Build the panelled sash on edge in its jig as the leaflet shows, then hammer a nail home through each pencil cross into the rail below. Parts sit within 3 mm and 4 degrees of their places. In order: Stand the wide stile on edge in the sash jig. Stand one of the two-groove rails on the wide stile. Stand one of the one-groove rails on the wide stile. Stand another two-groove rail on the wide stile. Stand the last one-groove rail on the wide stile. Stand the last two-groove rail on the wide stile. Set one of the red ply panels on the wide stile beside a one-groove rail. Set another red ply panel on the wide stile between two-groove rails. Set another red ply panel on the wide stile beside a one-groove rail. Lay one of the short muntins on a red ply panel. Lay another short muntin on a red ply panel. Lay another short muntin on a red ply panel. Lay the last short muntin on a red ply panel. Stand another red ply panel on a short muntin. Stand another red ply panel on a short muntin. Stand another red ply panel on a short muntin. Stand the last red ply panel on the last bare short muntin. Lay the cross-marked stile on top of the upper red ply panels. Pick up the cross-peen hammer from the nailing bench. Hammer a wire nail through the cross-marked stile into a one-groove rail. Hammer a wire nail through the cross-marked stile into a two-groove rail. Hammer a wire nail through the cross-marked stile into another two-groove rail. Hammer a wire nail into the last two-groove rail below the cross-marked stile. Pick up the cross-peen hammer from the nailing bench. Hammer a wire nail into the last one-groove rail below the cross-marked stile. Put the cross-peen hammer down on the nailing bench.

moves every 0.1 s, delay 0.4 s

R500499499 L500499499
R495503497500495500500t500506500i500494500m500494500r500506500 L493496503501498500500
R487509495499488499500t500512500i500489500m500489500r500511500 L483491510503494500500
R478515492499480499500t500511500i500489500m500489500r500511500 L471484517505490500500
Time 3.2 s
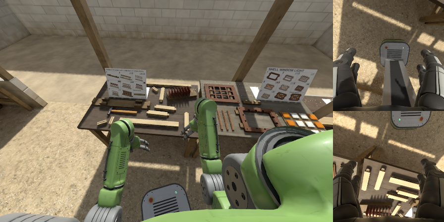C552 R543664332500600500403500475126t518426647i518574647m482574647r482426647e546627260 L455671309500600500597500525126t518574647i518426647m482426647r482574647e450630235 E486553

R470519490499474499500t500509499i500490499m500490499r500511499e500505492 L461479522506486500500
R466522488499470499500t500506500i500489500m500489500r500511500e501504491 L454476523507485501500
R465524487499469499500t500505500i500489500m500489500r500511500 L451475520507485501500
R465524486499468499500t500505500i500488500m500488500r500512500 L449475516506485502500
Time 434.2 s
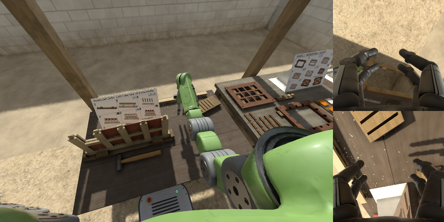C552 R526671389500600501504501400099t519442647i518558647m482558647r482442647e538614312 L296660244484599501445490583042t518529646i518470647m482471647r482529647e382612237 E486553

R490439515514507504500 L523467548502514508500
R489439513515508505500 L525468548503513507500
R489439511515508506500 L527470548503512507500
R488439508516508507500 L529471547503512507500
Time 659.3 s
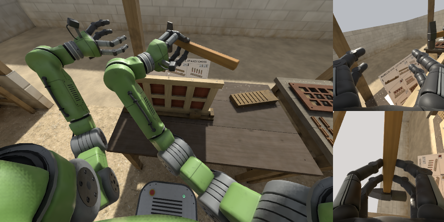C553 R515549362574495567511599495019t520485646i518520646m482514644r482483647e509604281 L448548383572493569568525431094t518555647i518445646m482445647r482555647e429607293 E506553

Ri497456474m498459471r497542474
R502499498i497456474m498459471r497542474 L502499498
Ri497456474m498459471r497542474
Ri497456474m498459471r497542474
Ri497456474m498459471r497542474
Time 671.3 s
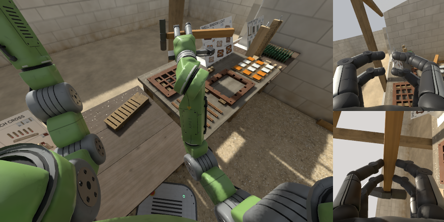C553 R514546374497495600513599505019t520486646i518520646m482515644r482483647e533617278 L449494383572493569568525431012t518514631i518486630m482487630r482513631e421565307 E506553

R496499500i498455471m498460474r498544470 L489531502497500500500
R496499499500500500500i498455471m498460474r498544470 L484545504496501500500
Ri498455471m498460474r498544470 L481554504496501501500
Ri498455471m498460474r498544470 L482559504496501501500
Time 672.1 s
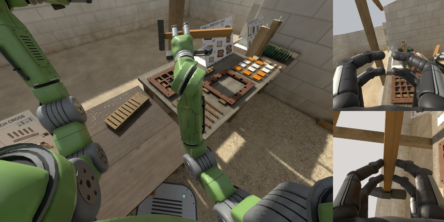C553 R513546374497495600513599505019t520486646i518520646m482515644r482483647e532616278 L440518386572497569568521430012t518514631i518486630m482487630r482513631e420581303 E506553

Rt500530483i498454471m498460475r498544470 L491561506496501500500
Ri498454471m498460474r498544470 L493562506496502500500
Ri498455471m498460474r498544470 L495562506496502500500
Ri498454471m498460475r498544470 L497562507496501500500
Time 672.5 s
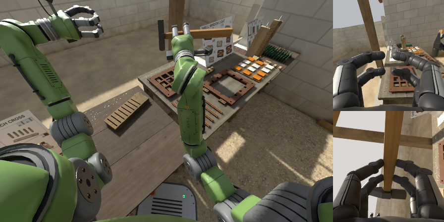C553 R513547374497495600513599505019t520486646i518520646m482515644r482483647e532616278 L435543389573501568567517428012t518514631i518486630m482487630r482513631e420595299 E506553

Ri498454471m498460475r498544470 L499562507496501500500
Ri498454471m498460475r498544470 L501561508496501500500
Ri498454471m498460475r498544470 L502560508497501500500
Ri498454471m498460475r498544470 L503561508497501499500
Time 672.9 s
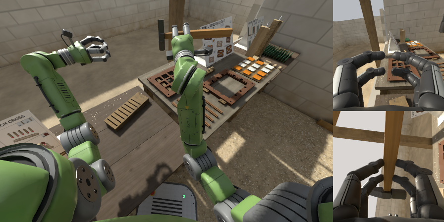C553 R513547374497495600513599505019t520486646i518520646m482514644r482483647e532616278 L432569392575504567566512426012t518514631i518486630m482487630r482513631e422607295 E506553

Ri498454471m498460475r498544470 L505561508497501499500
Ri498454471m498460475r498544470 L506561509496501500500
Ri498454471m498460475r498544470 L508561508496501500500
Ri498454471m498460475r498544470 L509561507497501499500
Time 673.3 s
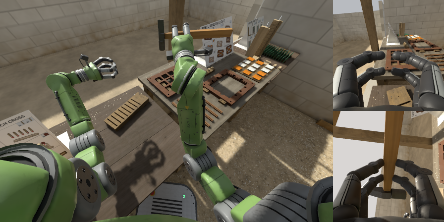C553 R513547374497495600513599505019t520486646i518520646m482514644r482483647e532616278 L433595396576507565565508424012t518514631i518486630m482487630r482513631e425615293 E506553

Ri498454471m498460475r498544470 L510561506497501499500
Ri498454471m498460475r498544470 L511557506497500500500
Ri498454471m498460475r498544470 L511553504497500500500
Ri498454471m498460475r498544470 L508542501
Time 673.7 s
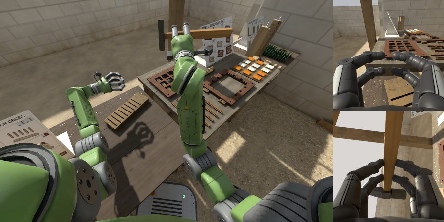C553 R513547374497495600513599505019t520486646i518520646m482514644r482483647e532616278 L435621399577509563563504422012t518514631i518486630m482487630r482513631e427620293 E506553

Ri498454471m498460475r498544470 L504528500
Ri498454471m498460475r498544470 L502513499
Ri498454471m498460475r498544470 L501503499
Ri498454471m498460475r498544470
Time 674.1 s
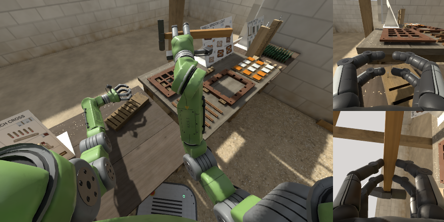C553 R513547374497495600513599505019t520486646i518520646m482514644r482483647e532616278 L439643401578510562562500422012t518514631i518486630m482487630r482513631e427623296 E506553

Ri498454471m498460475r498544470
Ri498454471m498460475r498544470
Rt499530484i498454471m498460475r498544470
Ri498454471m498460475r498544470 L500498499
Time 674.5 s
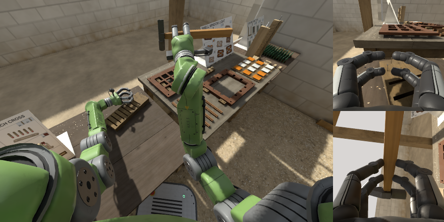C553 R513546374497495600513599505019t520486646i518520646m482514644r482483647e532616278 L439647402578510562563500422012t518514631i518486630m482487630r482513631e427623297 E506553

Ri498454470m498460474r498544469
Ri498455470m498460474r498544469 L500498499
Ri498455470m498460475r498544469
Ri498455470m498460475r498544469
Ri498455470m498460475r498544469 L501499499
Ri498455470m498460475r498544469 L504502502499500500500
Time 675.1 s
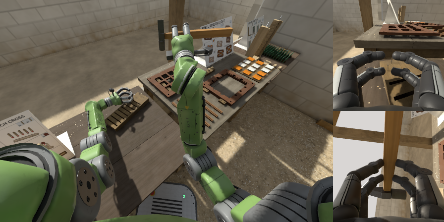C553 R513547374497495600513599505019t520485646i518520646m482514644r482483647e532616278 L439647402578510562563500422012t518514631i518486630m482487630r482513631e427623297 E506553

Ri498455470m498460475r498544469 L508506505498500499500
Ri498455470m498460475r498544469 L510507506
Ri498455470m498460475r498544469 L509506505499500499500
Ri498455470m498460475r498544469 L508504505
Ri498455470m498460475r498544469 L508503504
Ri498455470m498460475r498544469 L506501502
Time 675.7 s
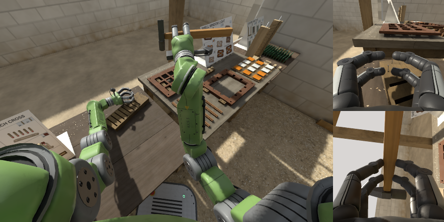C553 R513547374497495600513599505019t520485646i518520646m482515644r482483647e532616278 L441649404578511562562498422012t518514631i518486630m482487630r482513631e427622299 E506553

Ri498455470m498460475r498544469
Ri498455470m498460475r498544469
Ri498455470m498460475r498544469 L500499499
Ri498454470m498460475r498544469
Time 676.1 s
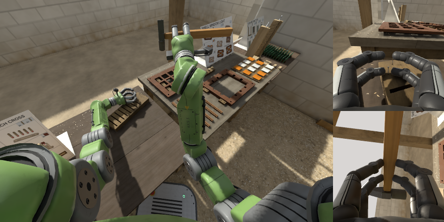C553 R513547374497495600513599505019t520485646i518520646m482515644r482483647e532616278 L444651406578510562562497422012t518514631i518486630m482487630r482513631e428621301 E506553

Ri498454470m498460475r498544469
Ri498455470m498460475r498544469
Ri498455470m498460475r498544469 L500498498
Ri498454470m498460475r498544469
Ri498454470m498460475r498544469
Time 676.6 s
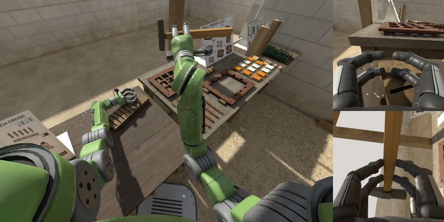C553 R513547374497495600513599505019t520485646i518520646m482515644r482483647e532616278 L444651406578511562563497422012t518514631i518486630m482487630r482513631e428621301 E506553

Ri498454470m498460475r498544469
Ri498454470m498460475r498544469
Ri498454470m498460475r498544469 Lt500498500i500501500m500501500r500499500
Ri498454470m498460475r498544469 Lt500494500i500505500m500505500r500495500
Ri498454470m498460475r498544469
Ri498454470m498460475r498544469 Lt500496500i500505500m500505500r500495500
Ri498454470m498460475r498544469 Lt500496500i500505500m500505500r500495500
Ri498454470m498460475r498544469 Li500505500m500505500r500495500
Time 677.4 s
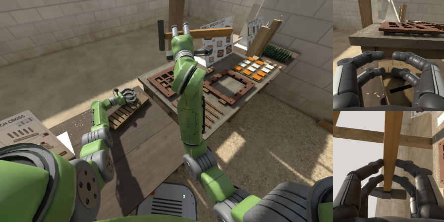C553 R513547374497495600513599505019t520485646i518520646m482515644r482483647e532616278 L444651406578511562563497422008t518512631i518487631m482488630r482512631e428621301 E506553

Ri498454470m498460475r498544469 Lt500501500i500501500m500501500r500499500
Ri498454470m498460475r498544469 Lt500500499i500503498m500503498r500497498
Ri498454470m498460475r498544469 Lt500498497i500504496m500504496r500495496
Ri498454470m498460475r498544469 Li500504497m500504497
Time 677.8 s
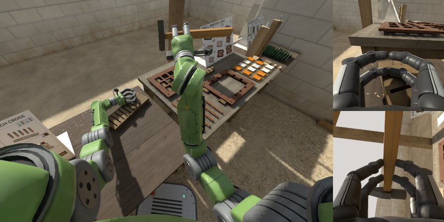C553 R513546374497495600513599505019t520485646i518520646m482515644r482483647e532616278 L444651406578511562563497422000t518507631i518493631m482493631r482507631e428621301 E506553

Ri498454470m498460475r498544469 Lt500497499i500504498m500505498r500495498
Ri498454470m498461475r498544469 Lt500497499r500495498
Ri498454470m498461475r498544469
Ri498454470m498461475r498544469 Li500504498
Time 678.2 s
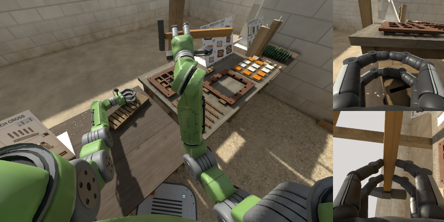C553 R513546374497495600513599505019t520485646i518520646m482515644r482483647e532616278 L444651406578511562563497422000t518507629i518494629m482494630r482506630e428621301 E506553

Ri498454470m498461475r498544469 L501498499
Ri498454470m498461475r498544469 L501497499
Ri498454470m498461476r498544469 L501495499
Ri498454470m498461476r498544469 L501493499
Ri498454470m498461476r498544469 L501491499
Ri498454470m498461476r498544469 L502489499
